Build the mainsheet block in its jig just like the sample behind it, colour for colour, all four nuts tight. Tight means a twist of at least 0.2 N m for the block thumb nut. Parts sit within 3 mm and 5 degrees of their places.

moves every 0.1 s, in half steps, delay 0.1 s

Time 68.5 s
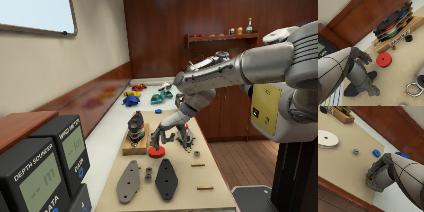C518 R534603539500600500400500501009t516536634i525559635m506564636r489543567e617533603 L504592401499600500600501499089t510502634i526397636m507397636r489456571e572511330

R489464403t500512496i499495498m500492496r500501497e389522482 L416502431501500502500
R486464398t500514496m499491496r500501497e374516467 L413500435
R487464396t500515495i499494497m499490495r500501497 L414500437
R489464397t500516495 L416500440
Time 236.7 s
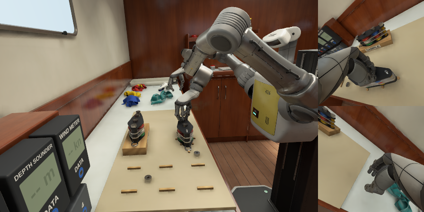C518 R526574555500600500400500501035t514525634i526576635m507576635r489544571e625526601 L525589459500600500590500544011t516464634i526438636m506437635r489455567e553494397

L501498498t500496499i499502499m500501500r500500501
L500492500t500501501i499497501m500498501r500500502
L500490500t500502501i500495501m500496501
Lt500502500i500496500
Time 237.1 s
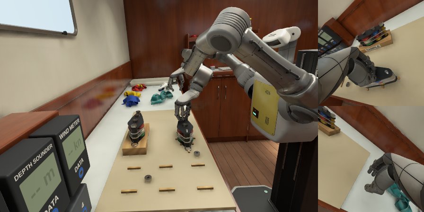C518 R526574555500600500400500501035t514525634i526576635m507576635r489544571e625526601 L525589459500600500590500544013t516466634i526437636m506437635r489456568e553494396

L502492499i499497500m500498500
Lt500502499i499497499m500498499
L502494499t499505499i500493499m500494499r500501501
Lt499508500i500493500m500492500r500501502
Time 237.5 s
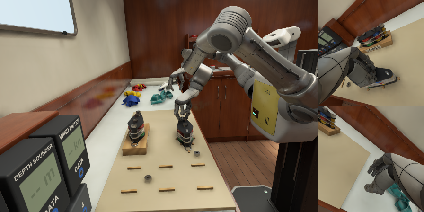C518 R526574555500600500400500501035t514525634i526576635m507576635r489544571e625526601 L525587459500600500590500544020t515469634i526432636m506432635r489456568e554493396

Lt499505500i500495500m500494500
Lt500501500m500498500r500500502
Lt500498500
hold
hold
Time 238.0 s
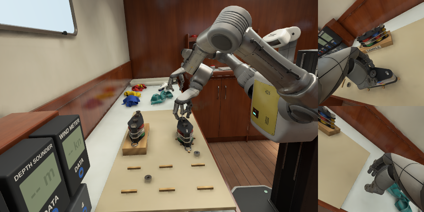C518 R526574555500600500400500501035t514525634i526576635m507576635r489544571e625526601 L525587460500600500590500544032t515474634i526426635m506426635r489456571e554493396

L501500496
hold
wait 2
Lt500497500i500504500m500503500
Lt501496500m500504500
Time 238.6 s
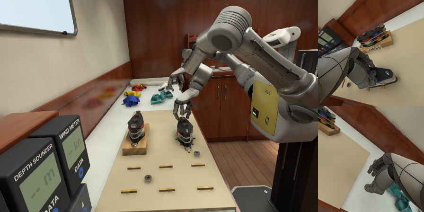C518 R526574555500600500400500501035t514525634i526576635m507576635r489544571e625526601 L525587459500600500590500544031t515473634i526426635m506426635r489456571e554493396

Li500504500
Lt500497500i500505500m500504500
Lt500497500m500504500
Li500505500m500504500
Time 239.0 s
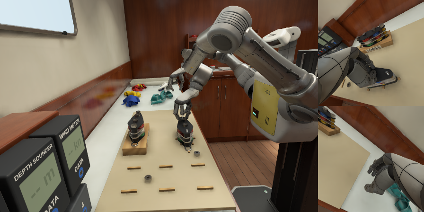C518 R526574555500600500400500501035t514525634i526576635m507576635r489544571e625526601 L525587459500600500590500544022t515469634i526432635m506431635r489456571e554493396

Lt500502500i500505500m500504500
Li500501500m500504500
Lm500504500
Lt501490498i499505498m500503498r500500499
Lt502478494i498511496m500508496r500500497
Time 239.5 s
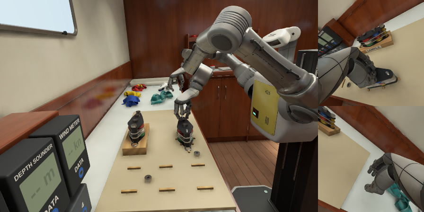C518 R526574555500600500400500501035t514525634i526576635m507576635r489544571e625526601 L525587459500600500590500544020t515470634i526434636m506435635r489456571e554493396

Lt503473491i497514495m500511494
L502502499t501482495i498510497m500508497r500500497
L502508499t501487495r500500497
L502512499t501486494m499508496r500500497
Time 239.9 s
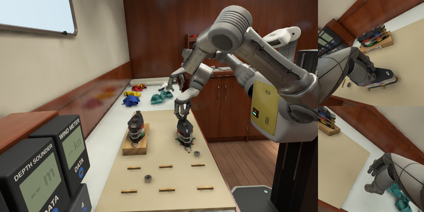C518 R526574555500600500400500501035t514525634i526576635m507576635r489544571e625526601 L525587459500600500590500544007t517460632i525440634m507436635r489456568e554493396

L502518499t501485494i499508497r500500497
Lt501483494m499509496r500499497
L502518499t501482493i498508497m500509496
Lt501481493i498509497r500499498
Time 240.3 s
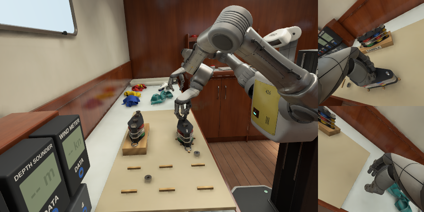C518 R526574555500600500400500501035t514525634i526576635m507576635r489544571e625526601 L525587459499600500590501544007t517461632i525440634m506436634r489456564e554493396

Lt501480492m500510495r500499498
Lt502479491i498510496
Lt502478491m500511495r500499499
Lt502477490i498511495m500512494
L502518499501530498500t502476490i498512495
L502520499501570498500t502475489m499513494e494510444
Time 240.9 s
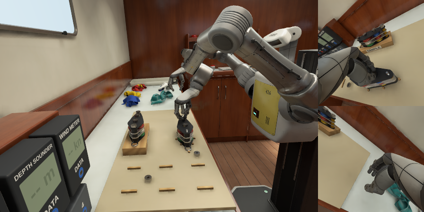C518 R526574555500600500400500501035t514525634i526576635m507576635r489544571e625526601 L525587459499600500591501542007t517460632i525440634m507436634r489454561e554493396

L502520499501592498500t502474488m499513493r500499499e493516419
L502520499498600499500t502474488i497513495e491530405
L502518499498600499500t502474488e488546399
L503518497500600500500t502474488e488556400
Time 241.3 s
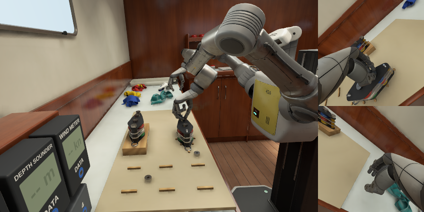C518 R527574555500600500400500501035t514525634i526576635m507576635r489544571e625526601 L525587460500600500597500477006t517460632i525440634m506436634r489453561e554495379

L501518496500572500500t502474488
L502518494500534500500t502474488
Lt502474488
Lt502474488
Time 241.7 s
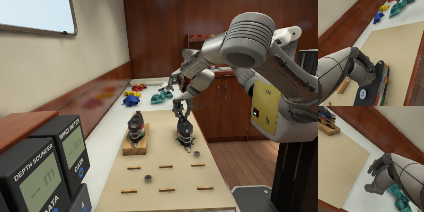C518 R526574555500600500400500501035t514525634i526576635m507576635r489544571e625526601 L525587460499600500581501441007t517461632i524440634m506436634r489453561e553502365

Lt502474488
R501498504 Lt501479491i499508496m500509495r500501501
R501498517 L501516496t499496498i501496500m501498499r500502505
R502498521 L501514496t497513501i501486501m501487501r500503508
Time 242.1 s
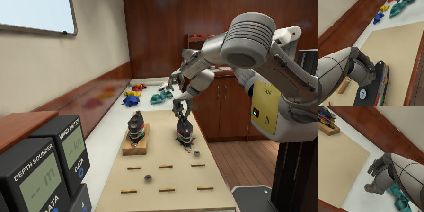C518 R527574556500600500400500501035t514525634i526576635m507576635r489544571e625526601 L525587460500600501581501441007t517461632i524440634m505436634r489454561e553502364

R501498519 L499510496t497518502i501484502m501485502r500500507
R500500513 L499504496t496521503i501481502m501487502r500501506
L502496494500500500500t496523503i501491500
L504490493500468500500t496520502i500497500m500499500
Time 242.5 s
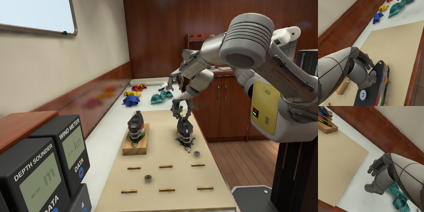C518 R526574560500600500400500501035t514525634i526576635m507576635r489544571e627528602 L525587460500600500580500440037t515474633i525421636m507421636r489456570e553502364

L503480497500424500500t500502501i500501500e513448575
L504468493499424502500t501495500e521446569
L505452483499458502500t501493500i500501500e526462518
L507462448499478502500
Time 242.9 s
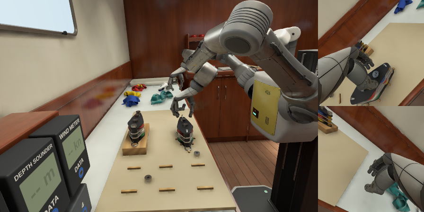C518 R527574560500600500400500501035t514525634i526576635m507576635r489544571e627528602 L526582459500600500597500478044t513481634i526420635m507421636r489456571e556494373

R500496492 L510486409500476500500
L515508392500468500500t500499500
L515514392498464499500e531498445
L517516394498462499500e532498447
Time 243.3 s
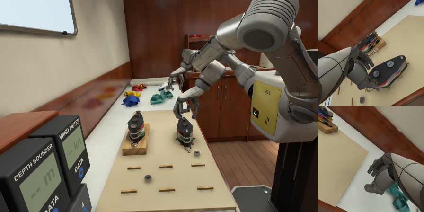C518 R526574559500600500400500501035t514525634i526576635m507576635r489544571e627528602 L528580440500600501600500498042t514478634i525421635m507421636r489456571e563492362

L517516394498462499500e531504445
L515522392498464499500e527512443
L515532392498466499500e523520444
L512542418498474499500e509522463
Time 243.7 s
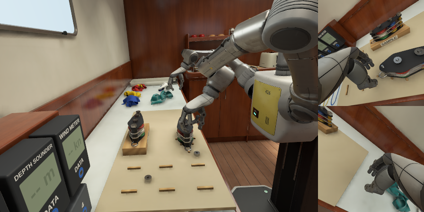C518 R526574560500600500400500501035t514525634i526576635m507576635r489544571e627528602 L531584418500600501597500524041t514478634i525421635m507421636r489456571e570493349

L507548454498486499500
L503536482
L502516494498498499500
hold
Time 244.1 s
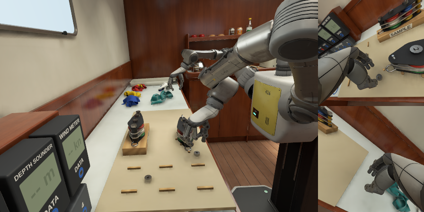C518 R526574560500600500400500501035t514525634i526576635m507576635r489544571e627528602 L532593409500600501594500533041t514478634i525421635m507421636r489456571e571497344

hold
hold
hold
R501498496
hold
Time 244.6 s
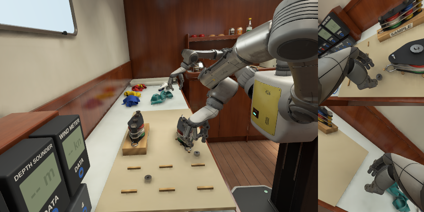C518 R526574560500600500400500501035t514525634i526576635m507576635r489544571e627528602 L532593409500600500594500533041t514478634i525421635m507421636r489456571e570497344

hold
L502502499m500501500
L502516499t501496500i500504500m500504500
L502532499t501495500i500505500m500505500
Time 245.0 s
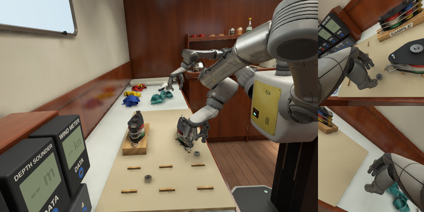C518 R526574560500600500400500501035t514525634i526576635m507576635r489544571e627528602 L532593409500600500594500533041t514478634i525421635m507421636r489456571e570497345

L501544498t501495500i500505500m500505500
L501548498t501496500i500505500m500505500
L503540497t501496500i500505500m500505500
L503526497t501496500i500505500m500505500e481510515
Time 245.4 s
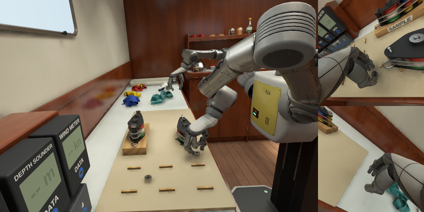C518 R526574560500600500400500501035t514525634i526576635m507576635r489544571e627528602 L532603409500600500594500533029t515472634i525428635m507428636r489456571e564501347

L502512499t501496500i500505500m500506500e488502511
Lt501496500i500505500m500506500
Lt501496500i500505500m500506500
Lt500499500i500501500m500502499
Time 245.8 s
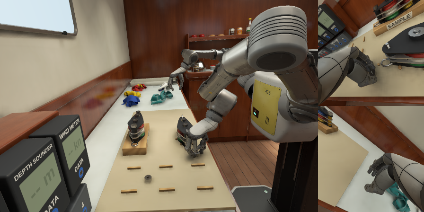C518 R526574560500600500400500501035t514525634i526576635m507576635r489544571e627528602 L532605409500600500594500533020t515469635i526433636m507433636r489456571e562502349

Lt501493498i500502499m500503498
Lt501488496i499504498m500505497r500500497
Lt502484495i499506498m500507497
L502496499t501486496i499507498r500500497
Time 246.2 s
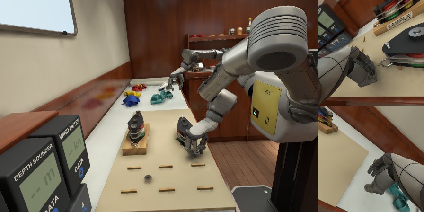C518 R526574560500600500400500501035t514525634i526576635m507576635r489544571e627528602 L532605409500600500594500533018t516467634i526434635m507434636r489456570e562502349

L502480499t501491498i499505499m500506498r500500497
L501462502t500491498r500500497
L496440513500494500500t501491498r500500497
L491428529500486500500t501490498r500499497
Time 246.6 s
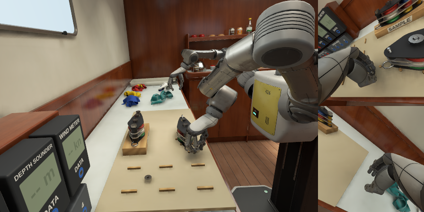C518 R526574560500600500400500501035t514525634i526576635m507576635r489544571e627528602 L532600410500600500594500534018t516468634i526434636m507434636r489456566e564500348

L484428547498480499500t501489497r500499497
L480436561498474499500t501488497i499505498m499506497r500499497e489464574
L478442567500474500500t501486496i499506498m499507497e486468581
L479452563502478501500t501486496i499507498r500499498e485478573
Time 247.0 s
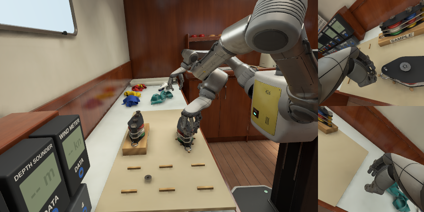C518 R526574560500600500400500501035t514525634i526576635m507576635r489544571e627528602 L528585421500600500587500549017t516468634i526434635m507434635r489455562e565493357

L487484542502486501500t501486496
L494514519500494500500t501486496r500498499
L498518506500498500500t501486496
Lt500491497i499504498m500505498
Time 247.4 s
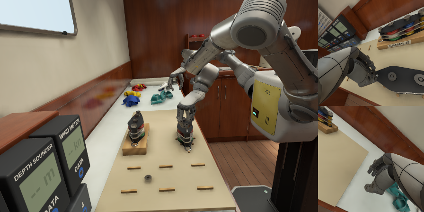C518 R526574560500600500400500501035t514525634i526576635m507576635r489544571e627528602 L525583429500600500582500557017t516467634i526434635m506434635r489454560e561490369

Lt500491497
Lt500490497
Lt500490498
L502500499t500490498
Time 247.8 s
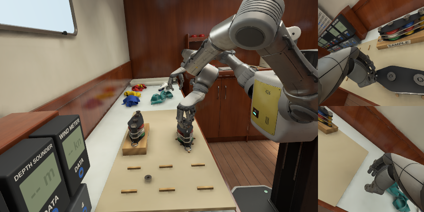C518 R526574560500600500400500501035t514525634i526576635m507576635r489544571e627528602 L525584429500600500582500557018t516468634i526434635m506434635r489453560e561491370

L504502499t500490498
L504506499t500490497
L502510499t500490497
L501510498t500490497
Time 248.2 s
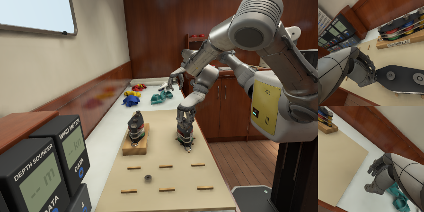C518 R526574560500600500400500501035t514525634i526576635m507576635r489544571e627528602 L525585429500600500582500557018t516468634i526434635m506434635r489453560e560491370

L501510498t500490498
L503508497t500490498i499505499
L502506499t500490498
L502504499t500490497
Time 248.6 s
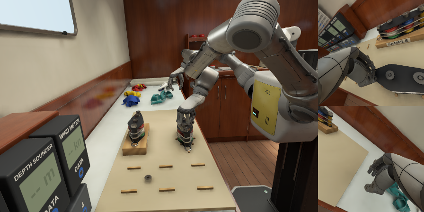C518 R526574560500600500400500501035t514525634i526576635m507576635r489544571e627528602 L525587429500600500583500557018t516467634i526434635m506434635r489453560e559492371

L502502499t500490498
L502502499t500489497i499506498m500507497
Lt500488496i499507498
Lt500487496m500508497
Lt500487496
Lt500486496i498507498
Lt500486496i498508498
L501500498t500485496
L499500496500530500500t500485496
L501500498500572500500t500485496e519512428
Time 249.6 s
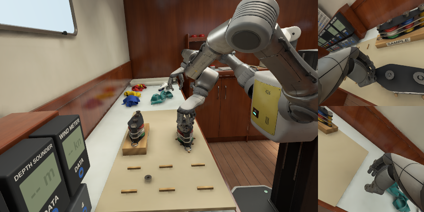C518 R526574560500600500400500501035t514525634i526576635m507576635r489544571e627528602 L525587429500600500582500557017t516467634i525434635m506434635r489453560e559492371

L501500496502596501500t500484495
L501500496502602501500t500484495e532534391
L501502498502604501500t500484495
L502502499502602499500t500484495
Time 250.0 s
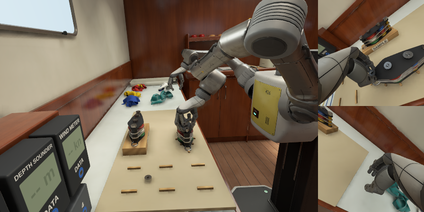C518 R526574559500600500400500501035t514525634i526576635m507576635r489544571e627528602 L525587429500600500600500497017t516468634i525435635m506435635r489453560e564496352

L502502499502598499500t500484495
L502500499502592499500t500485495
L501500498504574501500t500485495e498580445
L499500498504540501500t500485495
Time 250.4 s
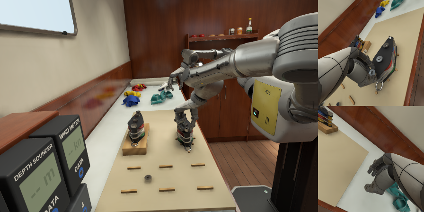C518 R526574560500600500400500501035t514525634i526576635m507576635r489544571e627528602 L525587429501600498573499432017t516467634i525435635m506435635r489453560e569509334

Lt500484496
Lt500484496
Lt500484496
Lt500490497i500504498m500504498
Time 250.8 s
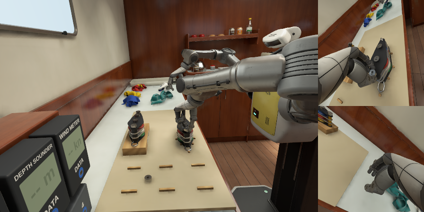C518 R526574560500600500400500501035t514525634i526576635m507576635r489544571e627528602 L525587429500600500560500420017t516468634i525435635m506435635r489453560e568515330

L501498498t500497499i500501499m500501499
L502496499t500501500i500499500m500499500
L502494499
L502496499500494500500t500501500i499499500m500499500
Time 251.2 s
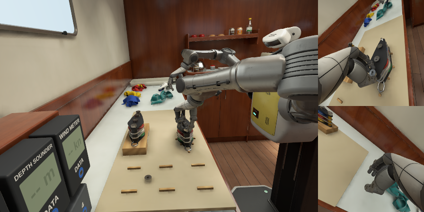C518 R526574560500600500400500501035t514525634i526576635m507576635r489544571e627528602 L525587429500600500560500420020t515469634i526433635m506434635r489453560e568515330

L502498499501466498500m500499500
L502500499500434500500t500503500i500497500m500497500
L504498499499414502500t499505500i500492500m500493500r500501503
L502496499499402502500t499504500r500503506
